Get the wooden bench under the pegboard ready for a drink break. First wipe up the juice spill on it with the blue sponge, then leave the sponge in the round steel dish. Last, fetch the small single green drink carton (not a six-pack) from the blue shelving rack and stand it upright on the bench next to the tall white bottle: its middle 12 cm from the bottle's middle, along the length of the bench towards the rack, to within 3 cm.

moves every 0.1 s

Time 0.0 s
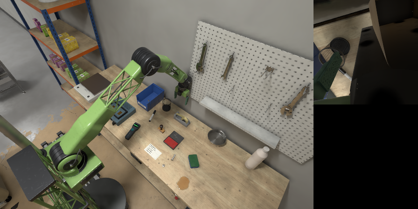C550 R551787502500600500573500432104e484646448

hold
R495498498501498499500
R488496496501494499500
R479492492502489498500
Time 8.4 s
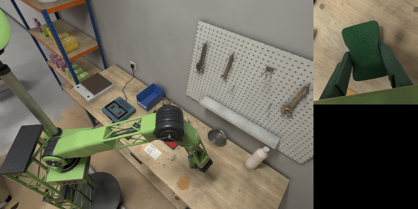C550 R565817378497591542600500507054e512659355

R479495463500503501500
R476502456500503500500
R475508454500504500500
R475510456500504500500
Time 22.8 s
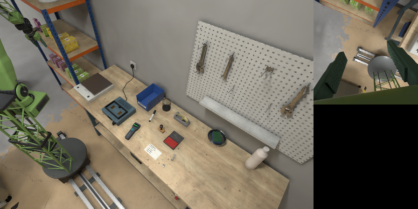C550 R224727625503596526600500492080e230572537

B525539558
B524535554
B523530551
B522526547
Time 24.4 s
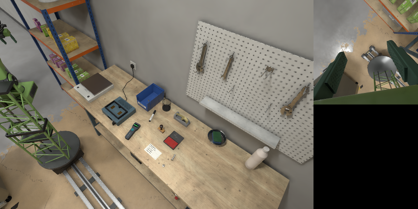C550 R149727639493596526597500525080e178572559

hold
hold
R500502513501503500500
R500505528502506500500
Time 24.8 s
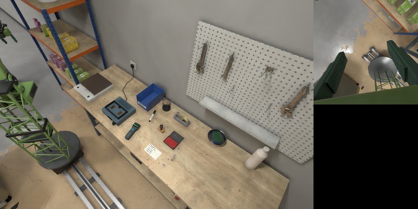C550 R149727643494596527598500522080e178573561

R499508542502509501500
R499508550503511501500
R500508554503512500500
R499509555504513500500
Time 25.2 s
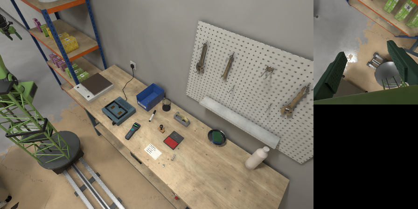C550 R148731665498595531600500505080e174579576

R499510555504513500500
R500509554504512500500
R500509555505512499500
R500509555505513499500
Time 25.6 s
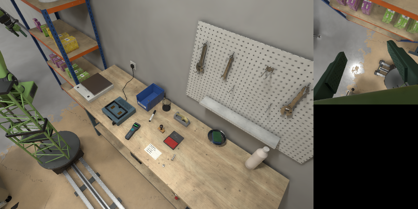C550 R148735689506593536599500486080e170588592

R500509555505513499500
R501510554505513499500
R500510554505513499500
R499509554505514498500
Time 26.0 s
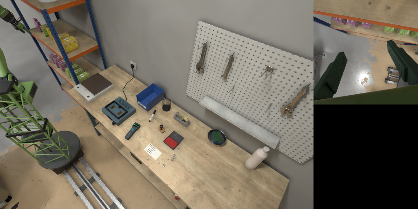C550 R148739711513591539595500468080e165599608

R500510554505514498500
R500510554505513498500
R500510554505513498500
R500510553505514497500
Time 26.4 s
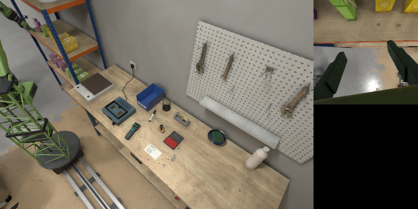C550 R148744737526588541585500447080e161614624

R500510553505514497500
R500510551505513497500
R500509542504511497500
R499506532503509497500
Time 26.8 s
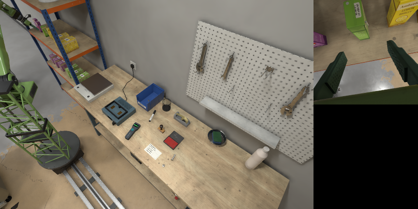C550 R148748758537584539573499432080e156631639

R500503517
R500501505502501499500
hold
hold
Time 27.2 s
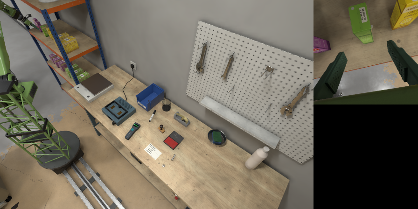C550 R148749760539583540571500430080e154635642

R509500509
R518501517
R524510523501499500500
R525521525501499499500
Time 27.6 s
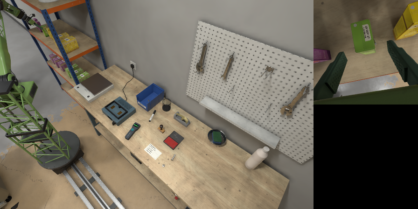C550 R157751768539582541572500430080e158639646

R521527522
R516527517
R511520510
R507514506501500500460
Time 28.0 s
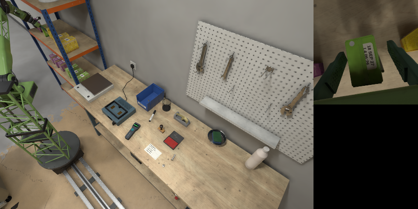C550 R163762775540582541572500430080e162649653

R503507504501500500460
R501503502500500500460
R501501500500500500464
hold
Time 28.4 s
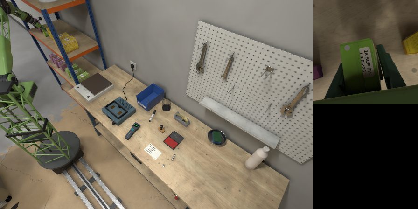C550 R164763775540582541572500430040e162650654

hold
hold
hold
hold
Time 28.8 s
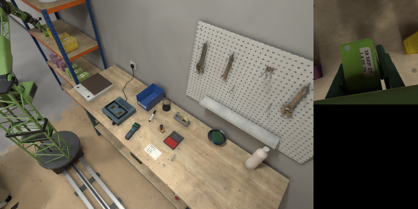C550 R164763775540582541572500430040e162650654

R499488500500500500490
R498477498
R492474490
R485478482
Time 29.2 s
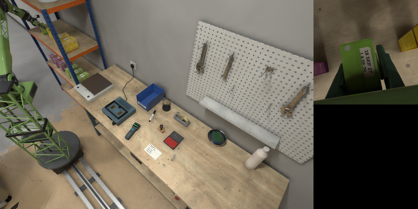C550 R161755773540582541572500430040e162645651

R480486470
R481492458
R491497451499501500500
R500501450499502501500
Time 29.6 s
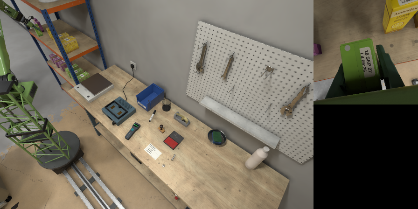C550 R155752754540582541571500430040e158633641

R505504449499503501500
R507504448
R507503449
R506503449
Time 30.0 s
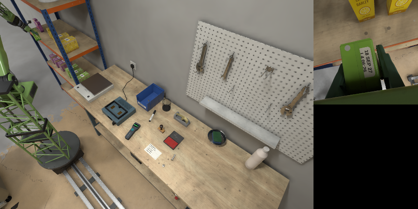C550 R158754731540582540570501429040e158621630

R505503449500499500500
R503502449500498500500
R503501449499497500500
R503501449499496500500
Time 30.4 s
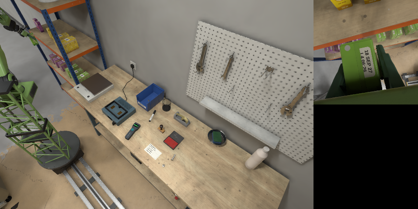C550 R159755709539582542573501432040e158610620

R503501449499496500500
R502501449499495500500
R501500449499494500500
R500500449500493500500
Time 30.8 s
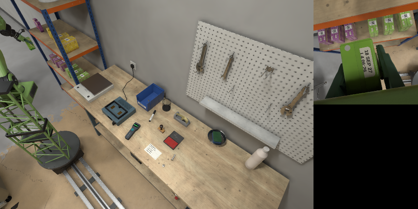C550 R160755686535582545579501438040e158602609

R499500450500493500500
R499500452499493500500
R500500460499494500500
R500499471500495500500
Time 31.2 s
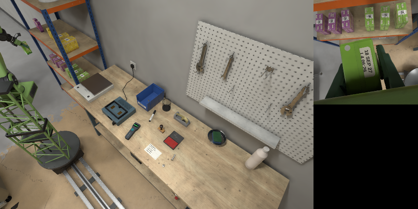C550 R160755667530582549585501447040e158595600

R499500485
hold
R500500500
hold
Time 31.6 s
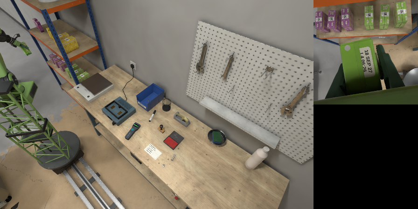C550 R159755664529582549585501448040e157595598

hold
B499499499
B497497497
B494495495
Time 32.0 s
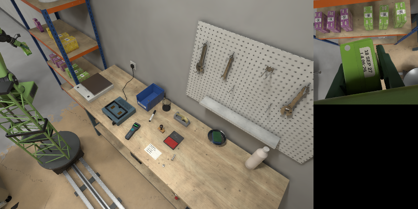C550 R161756664530582549585501448040e158595598

B491494493
B489492491
B487489489
B485488487
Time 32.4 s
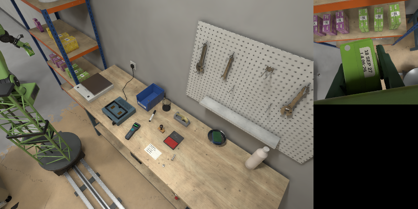C550 R172756661531582548583501445040e165595595

B482486485
B480483484
B478481482
B476480479
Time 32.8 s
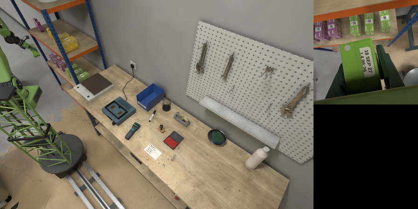C550 R190755654533582546580501441040e179595589

B474477478
B472474477
B470471475
B469469473
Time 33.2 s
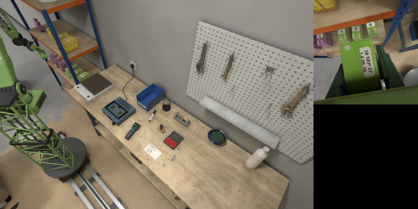C550 R212755645536582544576501435040e199594580

B468467471
R500499499 B467464470
B465460469
B464457468
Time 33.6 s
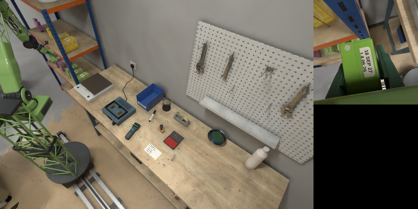C550 R249755628541582540569501428040e226594567

B464455467
B464452465
B464450464
B464447464
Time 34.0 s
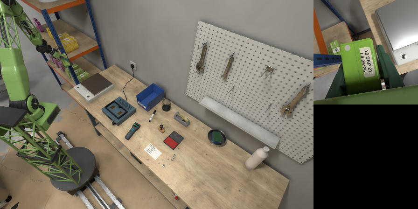C550 R288755608545582535561501421040e257594550

B464444463
B465441462
B466439461
B467437461
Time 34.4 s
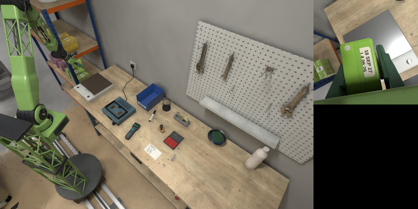C550 R331756583549582530551501414040e293594528

B469435461
B470434460
B473432460
B475431460
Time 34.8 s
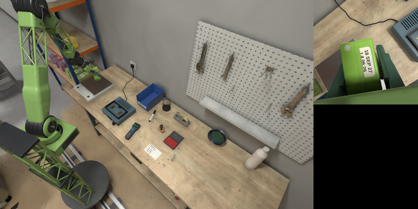C550 R375755554552582523540501408040e331594504

R501500500499500500500 B476431460
B479430460
B481430460
B483430460
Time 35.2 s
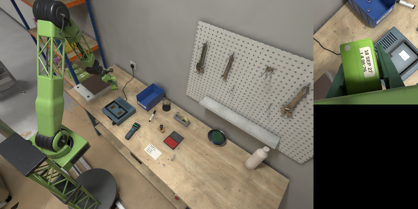C550 R419756522554582516528500404040e368594478

B487430461
B489431461
R500500501 B490432462
B493434463
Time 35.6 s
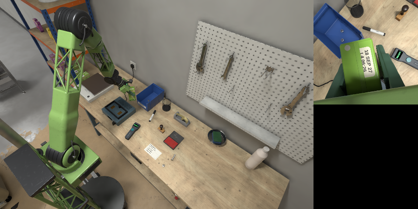C550 R460755489556582510517500401040e404595451

B495436463
B497437464
B499439465
B500442466
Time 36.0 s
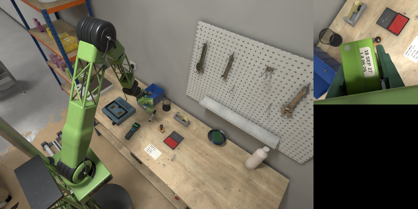C550 R495755458557582503505500400040e436594426

R499499500 B502445468
B504447469
B505450470
B505453471
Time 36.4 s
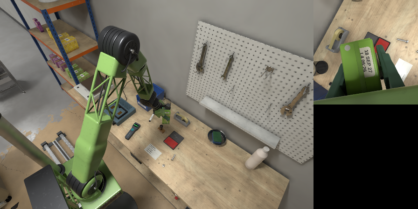C550 R525755430557582498496500400040e462594403

B505456473
B506459475
B507462476
B507465477
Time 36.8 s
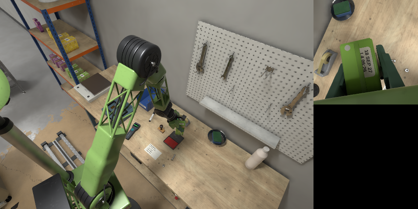C550 R546755407556582493488500401040e483594384

B507468479
B507471481
B507475483
B506478485
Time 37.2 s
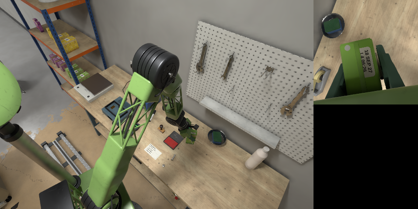C550 R562755391556582490482500402040e498594370

B505480487
B505483489
B504487491
B503490492
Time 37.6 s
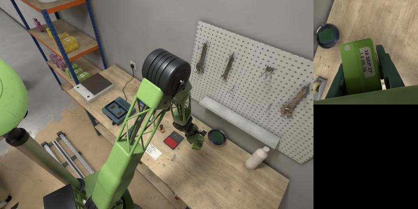C550 R570755381556582488479500402040e506594362

B503492494
B502495497
hold
hold
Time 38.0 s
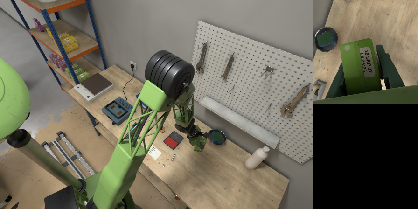C550 R572755378556582488478500402040e509594359

hold
hold
hold
hold
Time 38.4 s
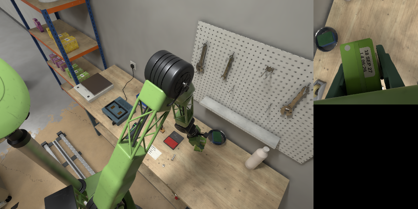C550 R572755379556582488478500402040e509594360

hold
R510505502500499500500
R521512504
R533520507500498500500
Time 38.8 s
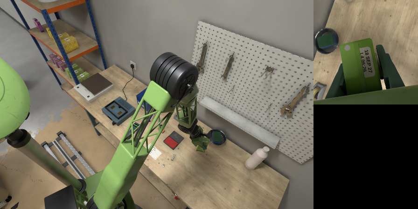C550 R579759380555582488479500402040e513597361

R540523509500497500500
R543524509500497500500
R543525509501496500500
R543524509501496500500
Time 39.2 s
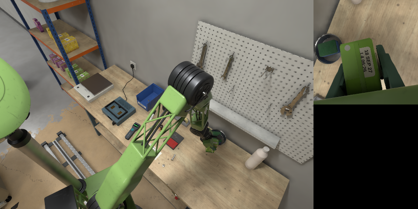C550 R598771384556583491484500401040e528609364

R544523509500496500500
R544524510500496500500
R544524510501496500500
R544524510501496499500
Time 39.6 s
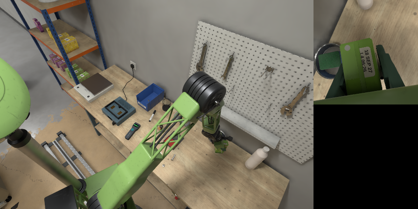C550 R617782388555583494490500401040e543621365

R544523510500495499500
R544523510500495499500
R544523510500495499500
R545522510500495499500
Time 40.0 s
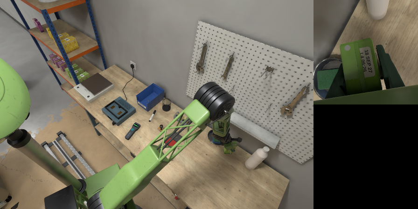C550 R637793392556582498497499400040e556635366

R544523510501495499500
R541526510501495499500
R536529508500496499500
R525529505500497500500
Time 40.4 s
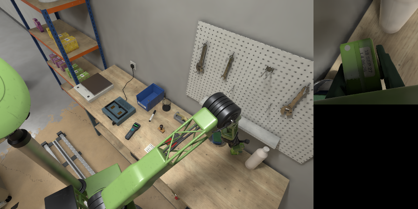C550 R654806396557582501503500400040e568651366

R513525503
R506518502
R503512501
R501505500
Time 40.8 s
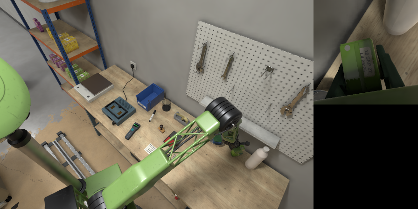C550 R657813396557582502504500400040e572659368

hold
hold
R500501500500500500518
hold
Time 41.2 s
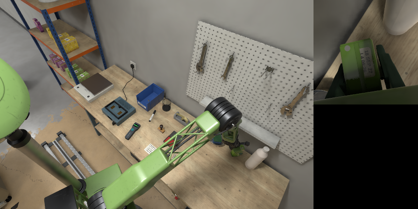C550 R657813396557582502504500400044e572659368

hold
hold
R500500500
hold
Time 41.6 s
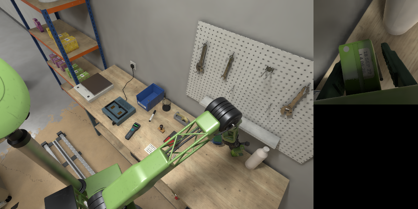C550 R657813396557582502504500400058e572660368

R497496500500500500527
R492488499
R485478499
R479470500
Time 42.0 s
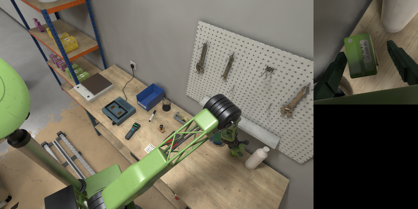C550 R653808396557582502504500400079e569654367

R475466499
R474464499500500500500
R474463499
R475464499
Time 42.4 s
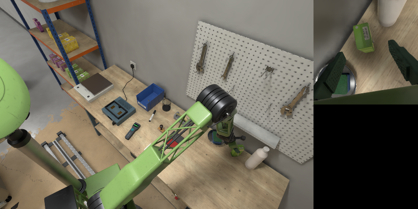C550 R641790396558582503504500400085e559638366

R478469499
R483476499
R489486499
R496494500
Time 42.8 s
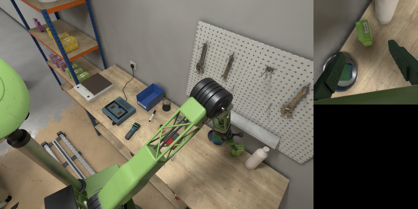C550 R634781395557582502504500400085e551628364

hold
hold
hold
hold
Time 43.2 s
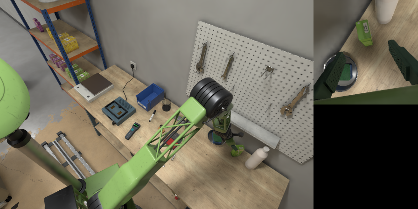C550 R634781395557582502504500400085e551628364

hold
hold
hold
hold
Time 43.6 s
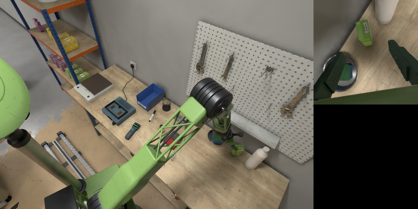C550 R634781395557582502504500400085e551628364

hold
hold
hold
hold
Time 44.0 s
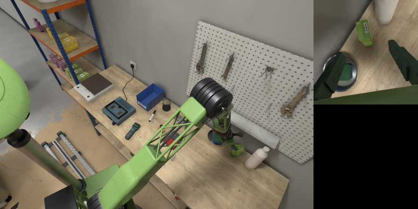C550 R634781395557582502504500400085e551628364

hold
hold
hold
hold
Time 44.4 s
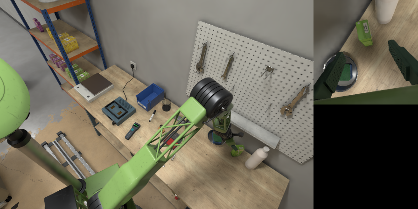C550 R634781395557582502504500400085e551628364

done
